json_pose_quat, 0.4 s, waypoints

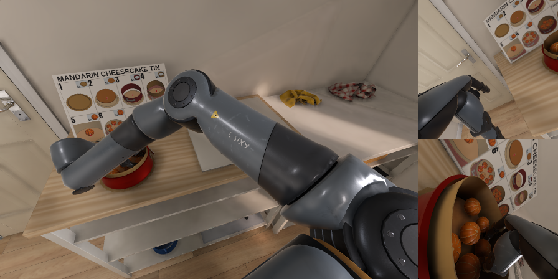R 596 -2 45, -17 -50 -85, 87 -48 11, 21, tips 16 19 124, 25 68 125, 6 45 63, -14 43 57. L 562 381 154, 0 0 -100, -100 0 0, 66, tips 17 11 123, 28 -100 125, 6 -44 75, -13 -40 67. Base. Head -28 43. Camera 123 -38 517, 65 -34 -68, -47 -88 0
{"right": {"position": [0.596, -0.002, 0.045], "rotation": [0.183, 0.835, 0.477, -0.206], "gripper": 0.021, "thumb": [0.016, 0.019, 0.124], "index": [0.025, 0.068, 0.125], "middle": [0.006, 0.045, 0.063], "ring": [-0.014, 0.043, 0.057]}, "left": {"position": [0.562, 0.381, 0.154], "rotation": [0.001, -0.707, 0.707, 0.000], "gripper": 0.066, "thumb": [0.017, 0.011, 0.123], "index": [0.028, -0.100, 0.125], "middle": [0.006, -0.044, 0.075], "ring": [-0.013, -0.040, 0.067]}, "base": [0.000, 0.000, 0.000], "head": [-0.489, 0.749]}

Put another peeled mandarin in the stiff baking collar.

{"right": {"rotation": [0.182, 0.834, 0.478, -0.205], "gripper": 0.020, "thumb": [0.017, 0.019, 0.124]}, "left": {"position": [0.562, 0.381, 0.153], "gripper": 0.067, "thumb": [0.018, 0.010, 0.123], "index": [0.029, -0.103, 0.124], "middle": [0.006, -0.043, 0.075]}, "head": [-0.488, 0.750]}
